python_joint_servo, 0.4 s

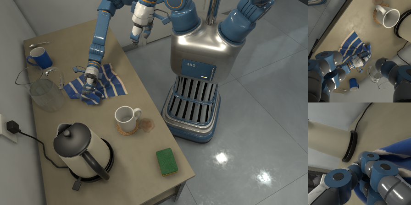R joints 91 74 64 96 57 13 1, 538 -457 864, 94 22 -25, -14 -42 -90, 0, tips 0 -2 115, 17 7 119, -19 7 119. L joints -26 45 39 78 -43 68 -109, 423 -209 1146, 20 -24 -95, 98 3 20, 46, tips 0 35 116, 16 -34 117, -15 -33 118. Torso joints 167. Camera 951 52 1584, -51 -22 -83, -33 94 -4
right.servo_j([1.587, 1.298, 1.109, 1.671, 1.000, 0.221, 0.019])
right.gripper.move(0.000)
right.move_thumb(0.000, -0.002, 0.115)
right.move_index(0.017, 0.007, 0.119)
right.move_middle(-0.019, 0.007, 0.119)
left.servo_j([-0.453, 0.786, 0.675, 1.359, -0.746, 1.194, -1.898])
left.gripper.move(0.046)
left.move_thumb(0.000, 0.035, 0.116)
left.move_index(0.016, -0.034, 0.117)
left.move_middle(-0.015, -0.033, 0.118)
torso.move(0.167)

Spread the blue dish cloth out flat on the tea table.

right.servo_j([1.626, 1.280, 1.096, 1.704, 0.994, 0.232, 0.020])
right.move_thumb(0.000, 0.003, 0.111)
right.move_index(0.015, 0.002, 0.117)
right.move_middle(-0.015, 0.003, 0.117)
left.gripper.move(0.045)
left.move_thumb(0.000, 0.035, 0.115)
